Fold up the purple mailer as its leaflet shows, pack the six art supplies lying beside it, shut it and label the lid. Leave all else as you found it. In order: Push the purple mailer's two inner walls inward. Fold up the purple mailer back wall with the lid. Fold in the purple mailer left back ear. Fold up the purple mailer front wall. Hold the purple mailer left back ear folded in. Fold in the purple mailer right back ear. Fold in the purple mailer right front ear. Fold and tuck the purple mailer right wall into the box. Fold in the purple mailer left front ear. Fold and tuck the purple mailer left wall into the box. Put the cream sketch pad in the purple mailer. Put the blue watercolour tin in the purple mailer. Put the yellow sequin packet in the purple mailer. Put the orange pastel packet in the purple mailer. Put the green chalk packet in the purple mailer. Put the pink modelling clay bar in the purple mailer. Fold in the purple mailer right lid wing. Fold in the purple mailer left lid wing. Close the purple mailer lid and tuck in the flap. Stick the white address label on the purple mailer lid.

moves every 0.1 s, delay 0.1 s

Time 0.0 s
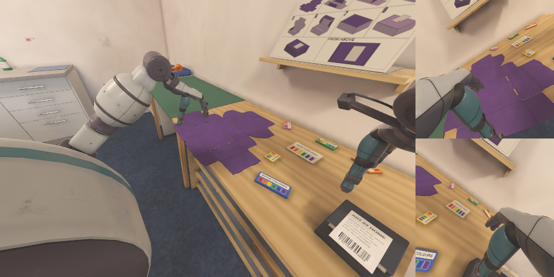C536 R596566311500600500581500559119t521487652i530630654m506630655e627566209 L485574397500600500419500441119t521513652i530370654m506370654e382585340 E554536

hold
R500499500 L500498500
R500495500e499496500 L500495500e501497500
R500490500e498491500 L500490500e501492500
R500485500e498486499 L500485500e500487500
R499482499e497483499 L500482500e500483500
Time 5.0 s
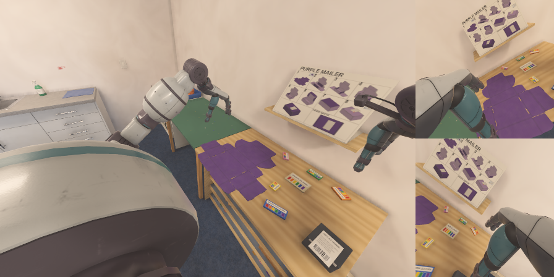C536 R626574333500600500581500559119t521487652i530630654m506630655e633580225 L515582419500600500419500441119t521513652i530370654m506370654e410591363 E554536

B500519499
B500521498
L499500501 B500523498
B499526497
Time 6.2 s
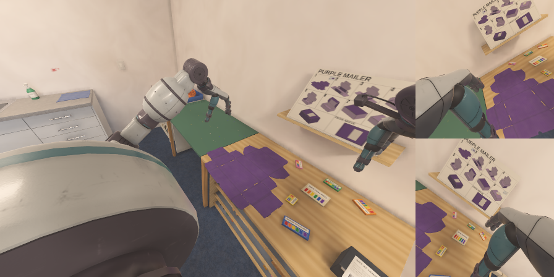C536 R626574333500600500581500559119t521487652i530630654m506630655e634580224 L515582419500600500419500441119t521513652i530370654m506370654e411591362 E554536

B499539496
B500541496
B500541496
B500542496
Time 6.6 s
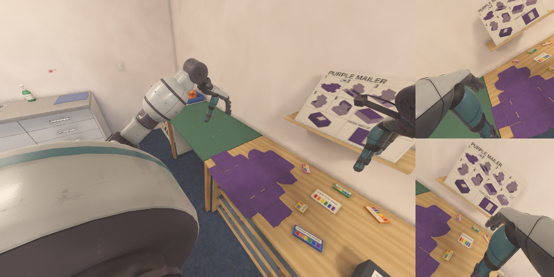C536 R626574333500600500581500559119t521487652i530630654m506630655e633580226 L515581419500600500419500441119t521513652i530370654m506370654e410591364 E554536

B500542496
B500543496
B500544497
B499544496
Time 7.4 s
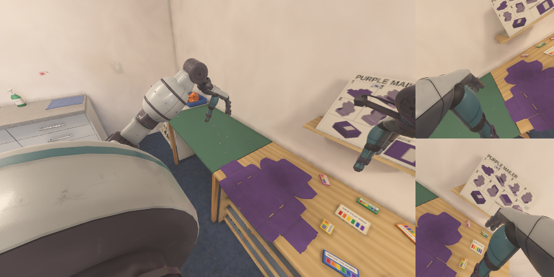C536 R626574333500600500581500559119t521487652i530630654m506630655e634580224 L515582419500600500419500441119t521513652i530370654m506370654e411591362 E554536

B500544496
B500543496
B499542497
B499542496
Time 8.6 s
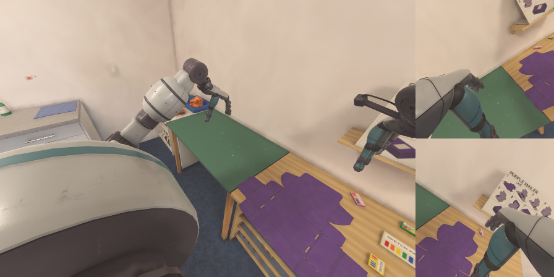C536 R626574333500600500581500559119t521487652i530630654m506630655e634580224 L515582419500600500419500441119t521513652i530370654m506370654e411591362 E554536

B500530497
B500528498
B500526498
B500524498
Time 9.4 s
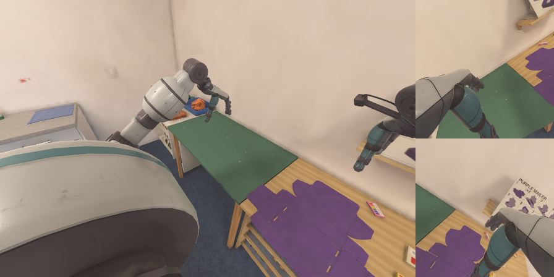C536 R626574333500600500581500559119t521487652i530630654m506630655e634580224 L515581419500600500419500441119t521513652i530370654m506370654e411591362 E554536

B500514499
B500511499
B500509500
B499507500
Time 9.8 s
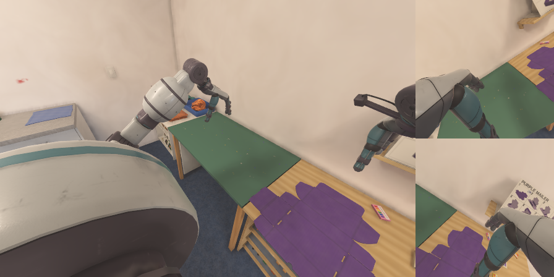C536 R626574333500600500581500559119t521487652i530630654m506630655e634580224 L515582419500600500419500441119t521513652i530370654m506370654e411591362 E554536

B500505500
hold
hold
hold
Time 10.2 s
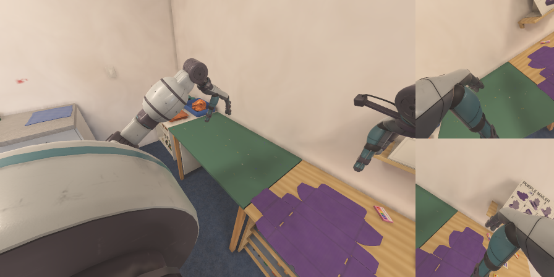C536 R626574333500600500581500559119t521487652i530630654m506630655e634580224 L515581419500600500419500441119t521513652i530370654m506370654e411591362 E554536

hold
hold
hold
hold
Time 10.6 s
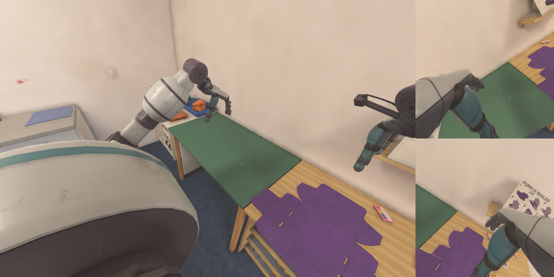C536 R626574333500600500581500559119t521487652i530630654m506630655e634580224 L515581419500600500419500441119t521513652i530370654m506370654e411591362 E554536

hold
hold
E499500
E485504
E458511
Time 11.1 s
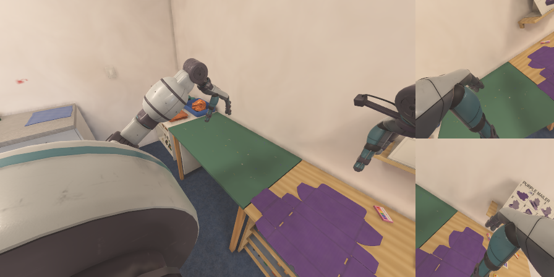C536 R626574333500600500581500559119t521487652i530630654m506630655e634580224 L515581419500600500419500441119t521513652i530370654m506370654e410591362 E554536

E423520
E390529
E367535
E358537
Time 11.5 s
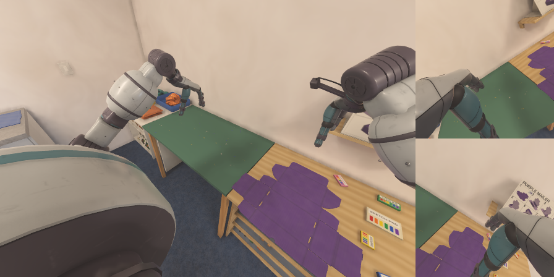C541 R589572367500600500559500580119t521487652i530630654m506630655e629578265 L457580415500600500441500419119t521513652i530370654m506370654e375589329 E537540

E365535
E387530
E422521
hold
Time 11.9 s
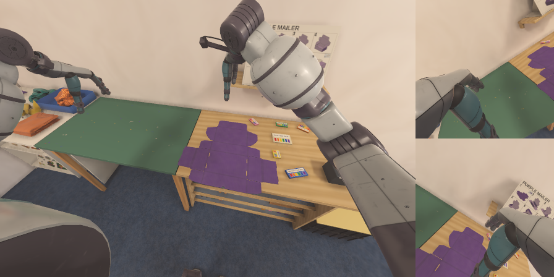C548 R514569393500600500515500599119t521487652i530630654m506630655e597576322 L375577375500600500485500401119t521513652i530370654m506370654e342587260 E509548

hold
hold
hold
hold
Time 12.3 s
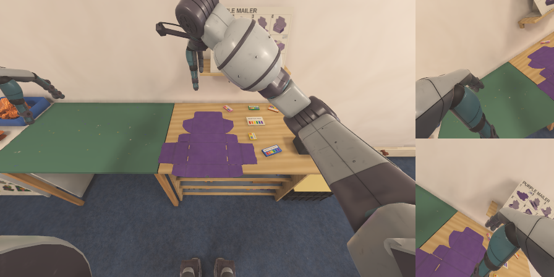C550 R490569394500600500500500600119t521487652i530630654m506630655e582575336 L355576355500600500500500400119t521513652i530370654m506370654e340586237 E500550

hold
R502503500501499500500 L502502501500501500500
R513518501503494502500t500503501i500497501m500496500e533502490 L514515507503505498500t500497501i500503501m500504500
R525535502506489504500t500507501i500493501m500493500e556514477 L527530515506510496500t500493501i500507501m500507500
R535546503508486506500t500510501i500490501m500490500e565528465 L537539519507513495500t500490501i500510501m500510500
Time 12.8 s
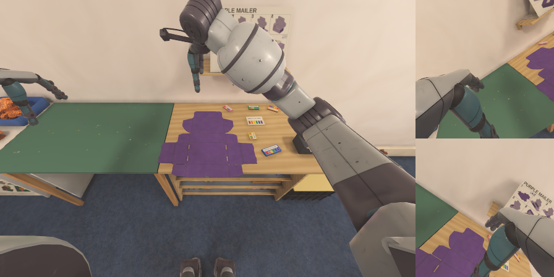C550 R493573394499600503495497600119t521488652i530628654m506628654e587575335 L358580357502600502496502400119t521512652i530372654m506372654e341588237 E500550

R537547502508485507500t500511500i500490500m500489500e560536457 L539537520508513495500t500489500i500510500m500511500
R536546501508485507500t500510500i500490500m500489500e558533453 L537537519508513495500t500490500i500510500m500511500
R533546500508485506500t500510500i500490500m500489500 L535539517508513495500t500489500i500510500m500511500
R532547500508485506500t500511500i500489500m500489500 L534540517508513495500t500489500i500511500m500511500
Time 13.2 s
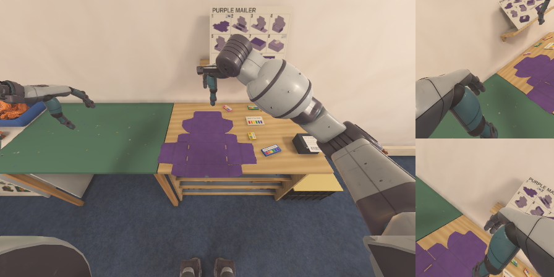C550 R507593396489598514473483595090t522503653i530612655m506613654e615589315 L375597366511599513476515404089t522497653i530387655m506387654e350605238 E500550

R533548501509485507500t500512500i500489500m500489500 L535540519508513495500t500489500i500511500m500511500
R536549503509485507500t500512500i500489500m500489500 L535539520508513495500t500489500i500511500m500511500
R537551504508485507500t500511500i500490500m500489500 L536539520508513495500t500489500i500510500m500511500
R536551504508485507500t500510500i500489500m500489500e533510454 L535540520508513495500t500490500i500511500m500511500
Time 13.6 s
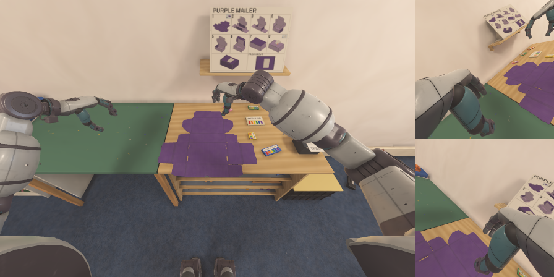C550 R518610397479596521458472586065t522515653i530600655m506601655e629595299 L387611373519596520462526411066t522485653i530400655m506399654e357614239 E500550

R534550503508485506500t500509500i500489500m500489500e529503460 L535540520508513495500t500491500i500511500m500511500
R533548503508485506500t500509500i500489500m500489500 L534540520508513495500t500491500i500511500m500511500
R532542503508486506500t500509500i500489500m500489500 L534536520508513495500t500491500i500511500m500511500e530524515
R528539503507488506500t500509500i500494500m500489500 L530533517506511496500t500491500i500506500m500511500
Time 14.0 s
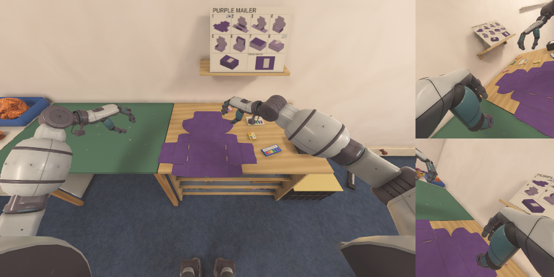C550 R533631398466590526442458570037t521528653i530585655m506585655e643595282 L404628382531592526447539425037t522473653i530415655m506415655e371627245 E500550

R524534503506490505500t500510500i500493500m500495500 L525527514505508496500t500490500i500506500m500505500
R520528504505492504500t500501499i500496499 L521522512505507497500t500499499i500504499
R519530503505492504500t501510497i500489497m500496498e490528485 L521524511504508497500t501490497i500511497m500504498
R520533502505490504500t500501500i500499500m500498500e478550479 L523527514505509497500t500499500i500502500m500502500
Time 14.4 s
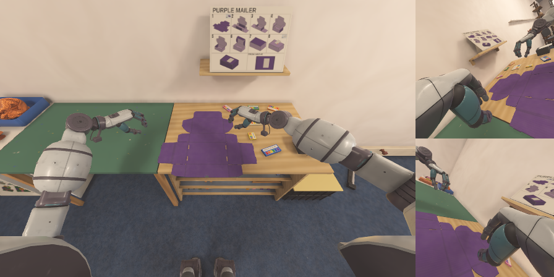C550 R540641399459587528437451560025t522534653i530579654m506580655e646593279 L412637387537589528442546433025t522466653i530421654m506420655e377631248 E500550

R523536502506489504500t500502501e472553479 L525529516505509497500t500498501
R527540503507488504500t499497501i500504501m500501501 L530533518506510496500t499501502m500499501
R530543505508487505500t501510498i500493498m500496499 L533533521507512496500t500492498i500505498m500503499
R528546503507487505500t500501500i500501500m500501500 L535539521507513495500t500499500i500499500m500499500
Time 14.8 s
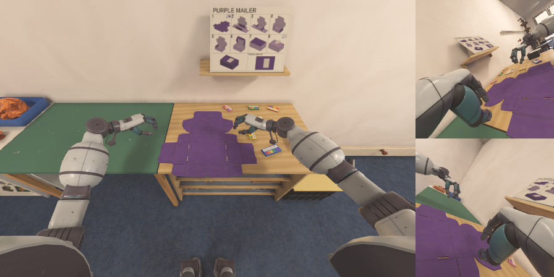C550 R551658401448580528432440543019t522538653i530577654m506578654e633616272 L425650395547583529435555447018t522462653i530423654m506422654e389636259 E500550

R523542502506489504500i500501501m500501500 L535541521507513495500i500499500m500499500
R514532502504493502500i500504501 L532539519507512496500
R506524502e489505508 L526536515506510497500
R501519501 L517530508504506498500
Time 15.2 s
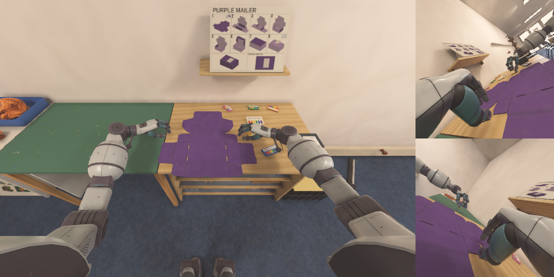C550 R557670401441576528431435532019t522538653i530578655m506578654e624623273 L437664401556578528431563463019t522462653i530422654m506422654e399638269 E500550

R500517500 L508523503
R500512499 L502517501
L500517500
R499505491t499496501 L500514491
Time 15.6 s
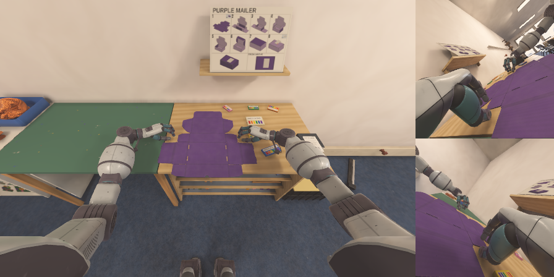C550 R558675402441576528431435532016t521542652i530578654m506578654e621624276 L441674403558576528431565467020t522462653i530422654m506422654e405638275 E500550

R499505480t500494502 L499506479
R499504471 L499503468t500504501
R500503467t502490503 L500501464t500506501
R499502468t502487503e516500472 L501500465t501508502
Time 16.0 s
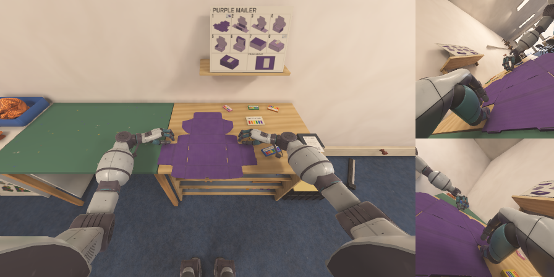C550 R558676394442576527431436532013t520545652i530578654m506578654e624625269 L441676394558577528431564467014t521457652i530422654m506422654e404641267 E500550

R499503468t502486503e516498472 L501501467t501509502
R499502469t503485503e515497472 L500502468t502509502
R500503468t503485503 L500502467t502510502
R500503475t504484503 L500502474
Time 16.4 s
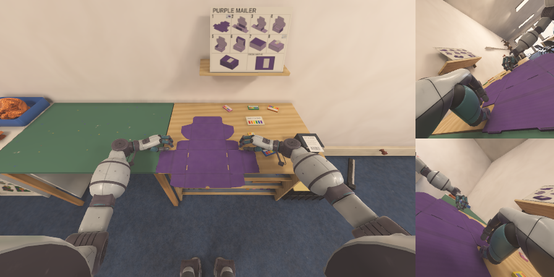C550 R558676382442576528430436532015t520543652i530578654m506578654e631624258 L441676382558577529431564467016t520458652i530422654m506422654e402645253 E500550

Rt504483503 Lt502511503
Rt504483503 Lt502512503
Rt504483503 L500503501499501500500t503512503
Rt503483503 Lt502512502
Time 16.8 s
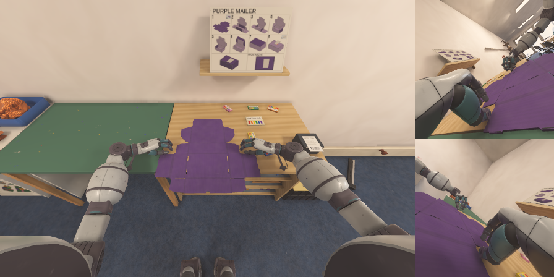C550 R558675378442576528431435532017t522541652i530578654m506578654e633624253 L441675377558576528431564467017t522460653i530422654m506422654e401646247 E500550

Rt502482503 Lt501513502
R497499498t502478503i500503500m500503500 L500498501t500504501i500501500m500502500
R493480496499500499500t502473502i500507500m500506500 L498484504500502500500t500500501i500504500m500505500
R485467492498502496500t502469501i500510500m500509500e524479495 L494473509500505499500t500498501
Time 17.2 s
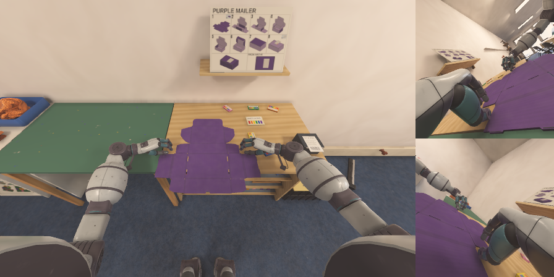C550 R557674377441576527431435532023t522536653i530579654m506580654e634623253 L441675377558577527431564467018t522461653i530423654m506422654e401645247 E500550

R470470484496504491500t501473499i500511500m500511500 L488475518501511498500t500495500i500504500m500505500
R459486476494506487500t498495499i500511500m500511500 L484489521500515497500t500494500i500504500m500505500
R458497475495506488500t498505499i500511500m500511500 L483499521500514497500t500495500i500504500m500505500
R464498481496505490500t498506500i500511500m500511500 L485501518500512498500t500495500i500505500m500505500
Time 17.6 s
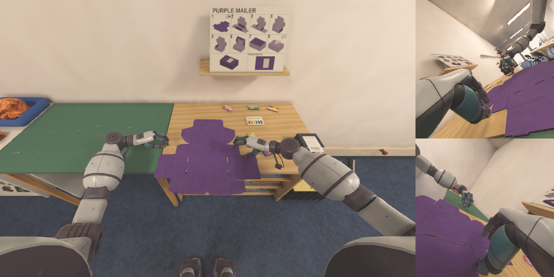C550 R546666370454585525425448540064t523509654i530593654m506593654e644613252 L436667383564574519429567479007t522456654i530428654m506429654e397640260 E500550

R467499482496504492500t499499500i500511500m500511500 L487501515500511499500t500495500i500505500m500505500
R470498482497504492500t499493500i500511500m500511500 L488500515500510500500t499495500i500505500m500505500
R471499482497504493500t500492500i500510500m500510500 L489500514500509500500t500498500i500501500m500501500
R471499483497503493500t500494500e488517499 L490501513500509499500t501488496i500508497m500504498
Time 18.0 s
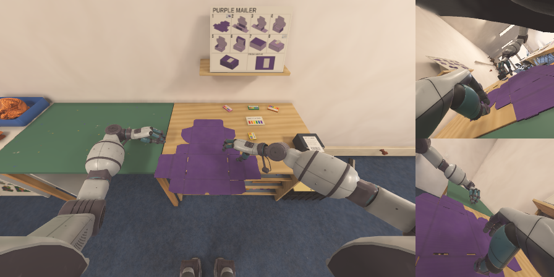C550 R534665363467591524422459547077t521509653i530607655m506607654e649603259 L431667389568573510428569490000t521451654i530433655m506435655e396632277 E500550

R471500483496503493500e477534491 L492501513500509499500t502478491i499515494m500507496
R464501480496505490500e464549487 L507506515500508500500t504467484i499522490m501512494
R454503474495507487500e453554492 L528512516499506501500t504469485i499522490
R448503470494508485500e445553500 L544518516499504501500t505470486m501508496
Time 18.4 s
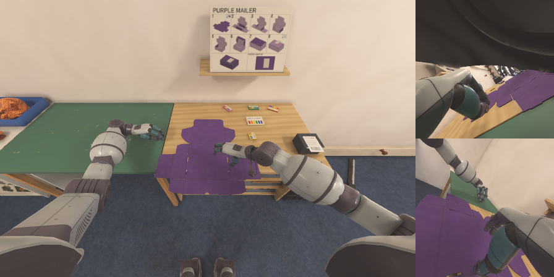C550 R521666355479596520421471553086t521504654i530611655m506611654e641614257 L431668394570571503429570498000t521446652i530435654m506439652e398623292 E500550

R449502470494508484500 L546517516500504501500
R459515476495506487500 L547514514500504501500
R472532484497504491500 L550511511500504501500
R488533492 L552507508500503501500
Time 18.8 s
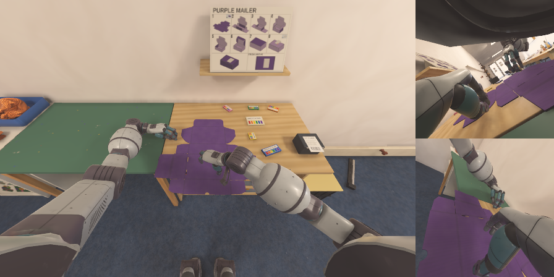C550 R504670345499599514423490563087t521504654i530611654m506611654e621633258 L450674400570571498429570502000t521445652i530435654m506439652e410620303 E500550

R496520496 L553504506500503501500
R501507497505499502500 L551501505500503500500
R501505495510499505500 L551502504500503500500
R502505493514498506500 L550503504500503500500
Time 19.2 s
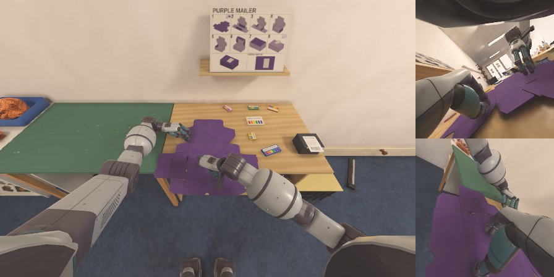C550 R502676343500599517423489563087t521504653i530611654m506611654e616636256 L470675403570572495429570505000t521445652i530435654m506439652e421620308 E500550

R502507493516497507500 L550503504500504500500
R502509494516496508500 L535502504
R503511495516496509500 L517502503
R503512496517495509500t504500500
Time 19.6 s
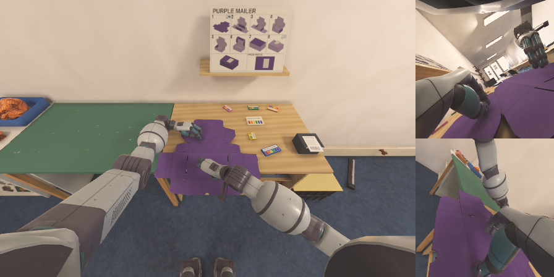C550 R502675342492593535423472557086t519505653i530611654m506611654e619637245 L486675404569572492429570508000t521445652i530434655m506439653e432619313 E500550

R502514497517495509500
R501514502509498504500t506499500
R498514507499503497500t507499501
R496510512493505492500t509495501i500501500m500501500
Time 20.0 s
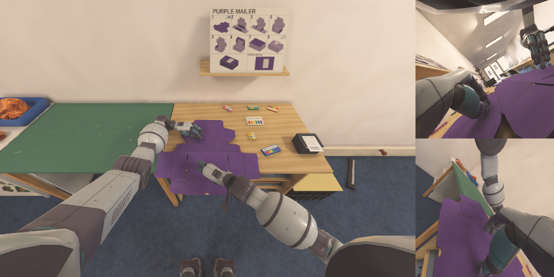C550 R502675340488588546422463550083t517508652i530611654m506611654e622636235 L487675404569572492429570508000t521444652i530434655m506439653e432619313 E500550

R495507511492504490500t509494501
R496505508493502489500t509494501
R497503506493502489500t508496501i500499500m500499500
R499501506495498489500i500499500m500499500
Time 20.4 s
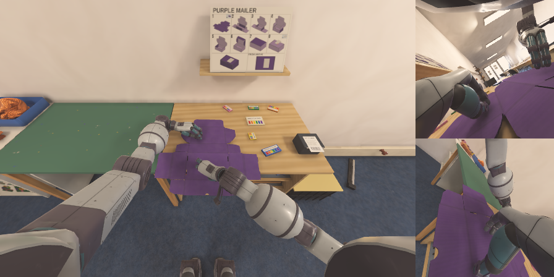C550 R502676341506593535421483559087t522505653i530612655m506612654e614640242 L487676403569572492429570508000t521444652i530434655m506439653e432619311 E500550

R499499506497494489500
R499497507498491488500
R498496506498491488500t497498499i500498500m500499500
R498498507500488490500t495502499m500498500
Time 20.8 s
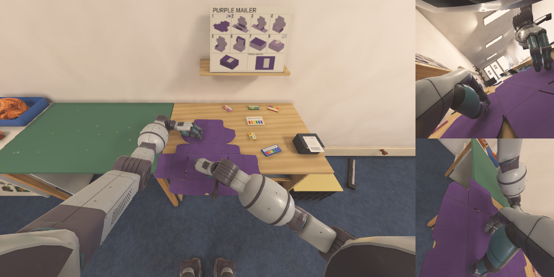C550 R502675344521592533414502551089t527502654i530611654m506611654e610639257 L487675404569572492429570508000t521445652i530434655m506439653e432619311 E500550

R499501508501485492500t495504499
R500503509502482493500t497502500i500498500m500499500
R501505509503482493500t499506501i500496501m500497500
R502506509503482496500t499504501i500498501m500498500
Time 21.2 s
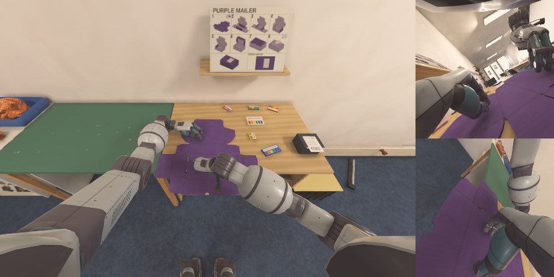C550 R501675347522589540406509533084t522505653i530608654m506610654e612635265 L487675404569572492429570508000t521445652i530434655m506439653e432619312 E500550

R502508509503482500500t499502500i500501500m500499500
R504509509504481503500t499498500i501504500m500502500
R504510508504482503500i501505500
R505513506504487506500i501507500
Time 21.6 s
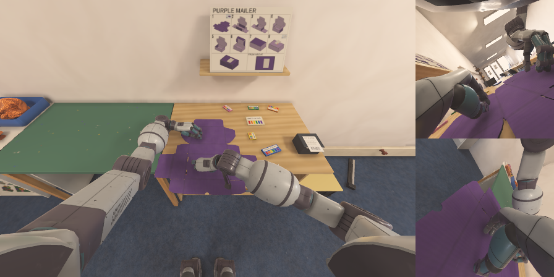C550 R501675350509586550400506508079t521507654i529605655m506609654e620628270 L487675404569572492429570508000t521445652i530434655m506439653e432619312 E500550

R503517504503494510500i502507500
R503517502501499508500i502508500
Ri503509500
Rt505500500
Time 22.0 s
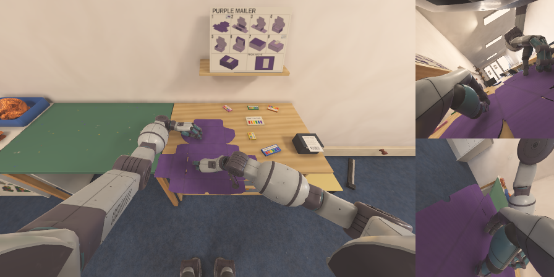C550 R501677352495584554400494500083t517506653i528609655m506610654e627623269 L487675404569572492429570508000t521445652i530434655m506439653e432619313 E500550

Rt506500500i504507500
Rt507500500
Rt508500500
Rt509500500i504507500
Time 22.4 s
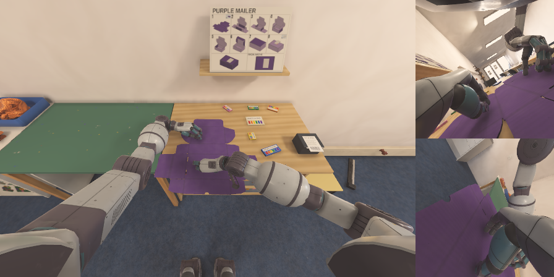C550 R501677352495584554400494500083t517506653i529609655m506610654e627623269 L487676404569572492429570508000t521445652i530434655m506439653e432619312 E500550

R500512502499500499500i504507500 L499501503
Rt510500501i505507500 L499501504
R499512502t510500501
Rt511500501
Ri504507499
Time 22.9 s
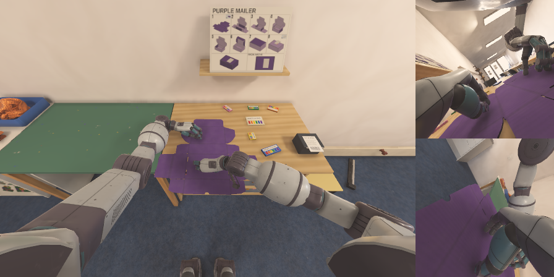C550 R501677352495584554400494499083t519506653i530609655m506610654e627623269 L487676404569572492429570508000t521445652i530434655m506439653e432618313 E500550

Rt511500501
hold
Rt512500501i504507500
hold
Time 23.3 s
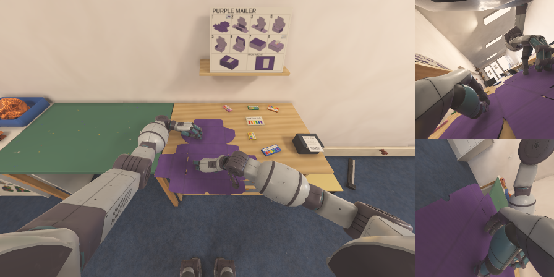C550 R501677352495584554400495499084t519506653i530610654m506610654e627623269 L487676404569572492429570508000t521445652i530434655m506439653e432618313 E500550

hold
Rt512500501i503507500
hold
Rt513500501
hold
Rt511499500i502504500
Rt504504500i500497500m500499500
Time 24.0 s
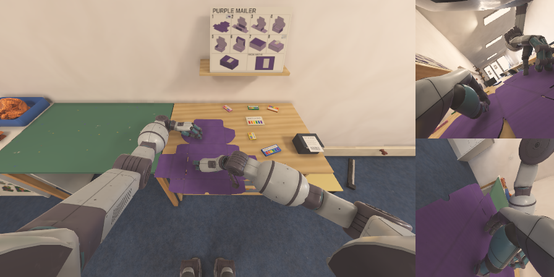C550 R501676352496584554400495499084t520506654i530611654m506610654e627623269 L487676404569572492429570508000t521445652i530434655m506439653e432618313 E500550

Rt502510500i500492500m500497500
Rt502515500i500489500m500495499
Rt503512501i501492501m500497500
Rt505507501i501494501m500501500
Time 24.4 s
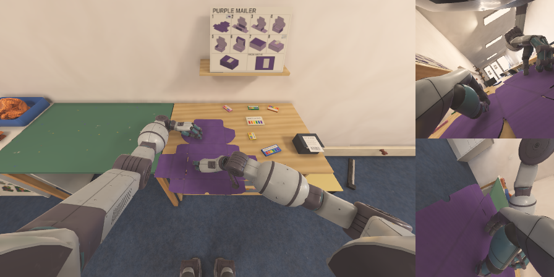C550 R501677352495584554400494499076t516511653i528609654m506606654e627623269 L487675404569572492429570508000t521445652i530434655m506439653e432618313 E500550

R502512502t505502501i502496501
Rt505500500i502497500
Rt505498500i502498500m500502500
hold
Rt505497500i502499500
hold
Ri502499501
Rt505497501
Ri502500501
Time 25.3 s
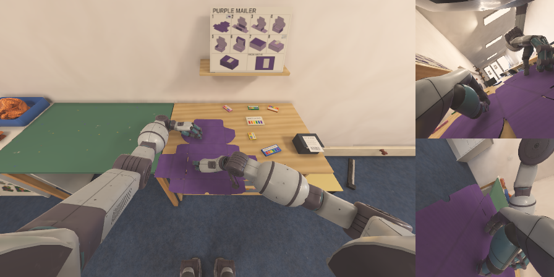C550 R501677352494584554400494499078t516510652i528610654m506609654e627623269 L487675404569572492429570508000t521445652i530434655m506439653e432618313 E500550

Rm500501500
Rt505496500
hold
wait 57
R502499502 L485494498500499500500e484508489
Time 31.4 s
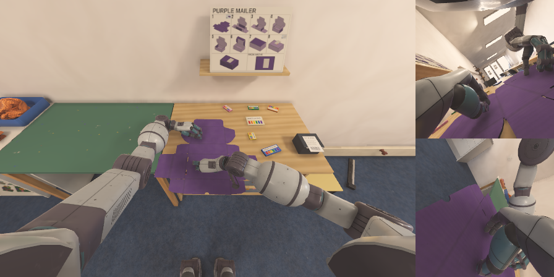C550 R501677352494584554400494499079t516510652i528609654m506610654e627623269 L487675404569572492429570508000t521445652i530434655m506439653e432618313 E500550

R502488502499502499500 L469488495500498500500e472514479
R499486500496507501500t504496501 L453488491500497500500e465515474
R497490495492512503500t501497500i500501500m500501500 L450490488500496500500e469510477
R498498492489516504500 L447494487500496500500e469507478
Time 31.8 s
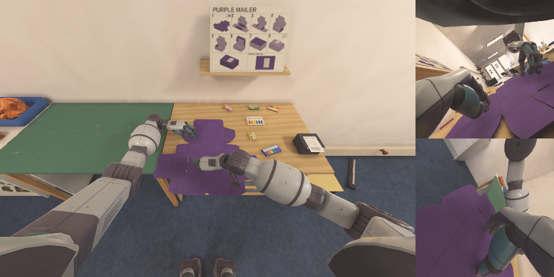C550 R501673351496586551400493505083t521506653i530610655m506610654e627623268 L474671401569572494428569506000t521445652i530434655m506439653e423623305 E500550

R499499493489517504500m500501500 L448494488500496499500e470505481
R499501493489517504500m500501500 L448498489500496499500e471503483
R499500494490516504500 L448499488499496500500
R498500494490516504500 L447496488500496500500
